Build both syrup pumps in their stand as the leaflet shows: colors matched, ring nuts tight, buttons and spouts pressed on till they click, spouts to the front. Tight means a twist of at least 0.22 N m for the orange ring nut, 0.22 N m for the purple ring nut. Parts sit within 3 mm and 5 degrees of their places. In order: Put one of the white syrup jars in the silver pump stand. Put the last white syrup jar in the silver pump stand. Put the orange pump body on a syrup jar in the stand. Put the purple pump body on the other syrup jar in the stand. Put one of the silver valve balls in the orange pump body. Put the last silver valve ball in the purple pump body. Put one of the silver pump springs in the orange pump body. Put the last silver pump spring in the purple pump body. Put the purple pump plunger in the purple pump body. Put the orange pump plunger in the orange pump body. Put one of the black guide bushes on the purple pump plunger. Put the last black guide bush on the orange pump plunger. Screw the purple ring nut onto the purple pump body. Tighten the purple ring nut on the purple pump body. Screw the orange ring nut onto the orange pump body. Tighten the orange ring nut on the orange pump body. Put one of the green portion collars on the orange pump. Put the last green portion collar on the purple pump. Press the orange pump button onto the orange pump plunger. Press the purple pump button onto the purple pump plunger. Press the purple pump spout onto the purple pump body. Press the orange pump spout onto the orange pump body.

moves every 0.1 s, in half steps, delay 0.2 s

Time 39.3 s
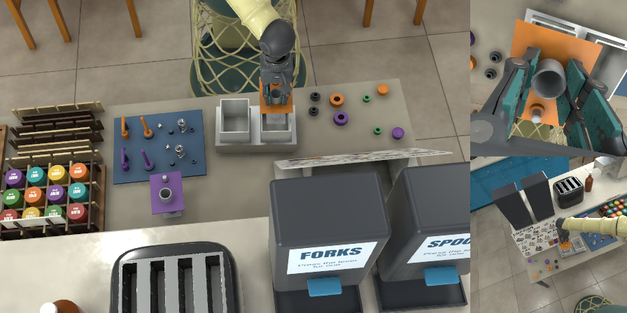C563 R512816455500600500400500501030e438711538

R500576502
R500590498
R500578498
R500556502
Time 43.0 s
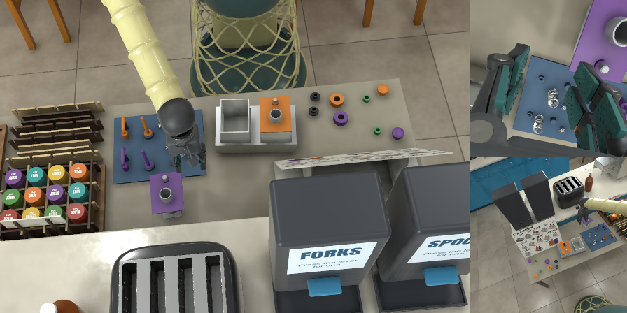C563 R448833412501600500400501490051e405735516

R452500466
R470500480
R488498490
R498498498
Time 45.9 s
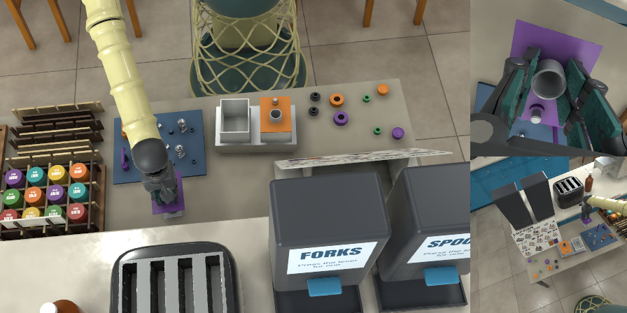C563 R436847398500600500401500487030e403748506

R540428552500504500500
R552430564500504500500e504440546
R556434568500504500500
R554436570502504498500
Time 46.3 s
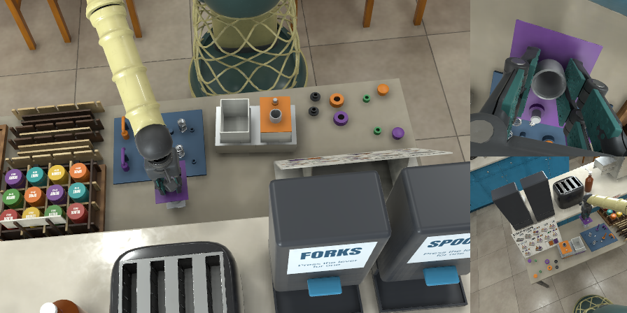C563 R442836406500600499401500489030e404736515

R556432572502504498500
R558436572502506500500
R562450576502506500500
R566464580502504500500e518456548
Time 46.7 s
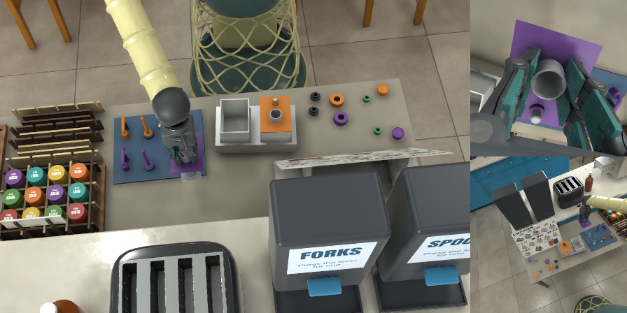C563 R454822421500600499400500492030e407723527

R569482584502504500500e520460544
R569494586502506500500e524462542
R569500584502506500500
R564500580502506500500
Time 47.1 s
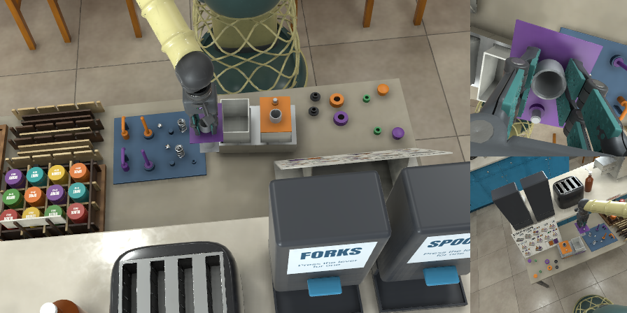C563 R468816438500600499400500497030e412713537

R550500562
R534500542
R518500520502502498500
hold
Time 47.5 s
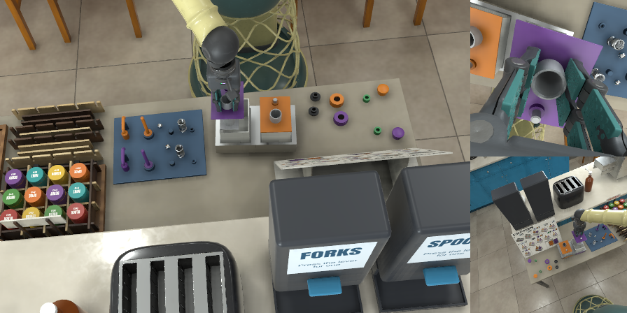C563 R481816454499600499400499500030e418708544

hold
hold
R502538500498500500500
R502576500496500502500e512514476
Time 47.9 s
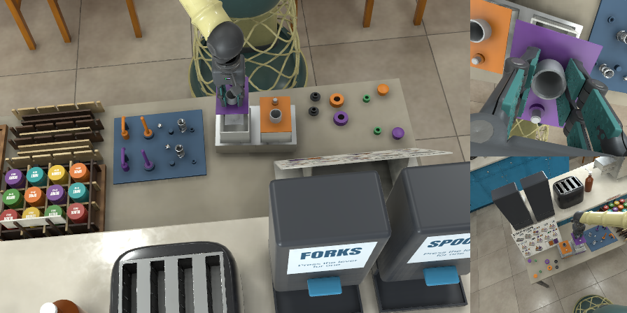C563 R482816455500600500400500501030e418708544

R502590498
R500578500
R500558502
R500540502
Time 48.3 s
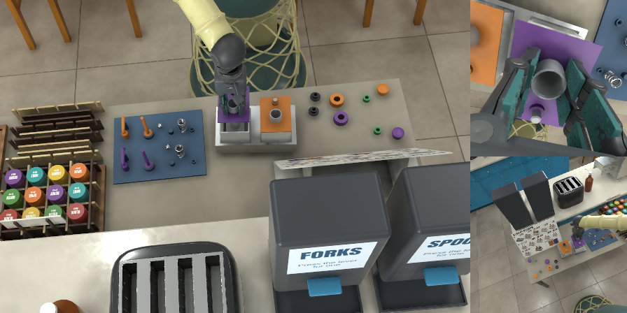C563 R482831455499600499400499501030e422711538

R500524500
R500516500
R500512502
R500512502
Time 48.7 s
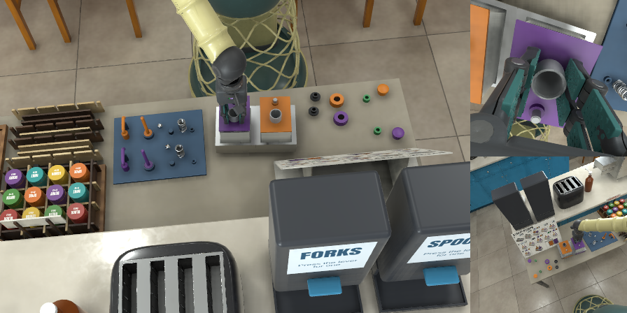C563 R482840455499600499400499501030e423713535

R500508500
hold
hold
R500500500498500500519
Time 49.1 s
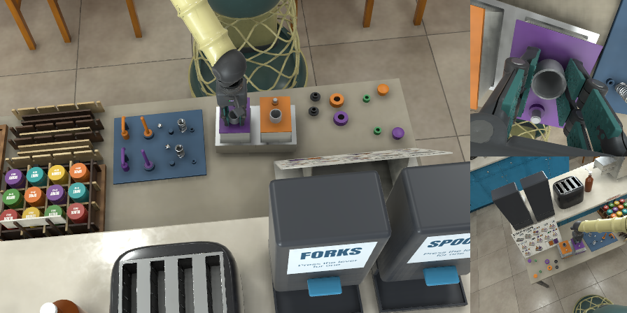C563 R482842455500600499400500501030e423714534

hold
hold
hold
hold
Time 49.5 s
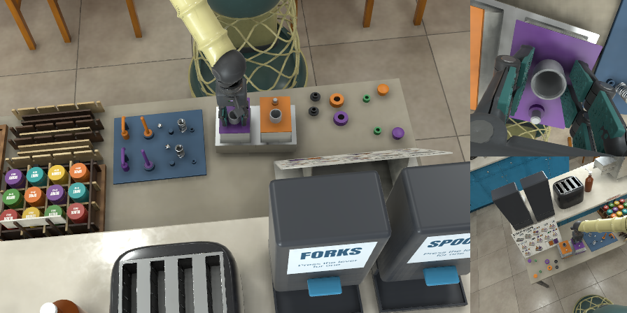C563 R482842455500600499400500501050e423714534

hold
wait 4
R494460500500498500500e480490516
R482428500500494500500e462482530
R448444496500482500500e436492522
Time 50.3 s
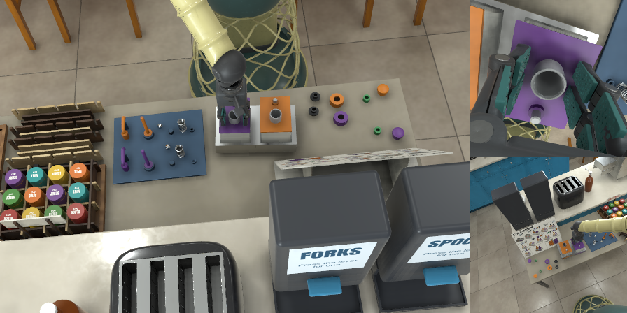C563 R482839455499600499400499501050e422713536

R418484491500470500476e414512507
R404512487502464500500
R404524489502464500500
R412536493500468502500
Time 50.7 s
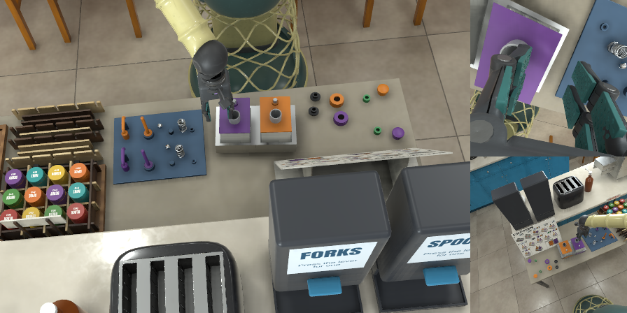C563 R466833453500600499402500481028e405714539

R414548493500470502500e426536488
R414556489502468502500
R410560489502466500500
R416556492500466500500
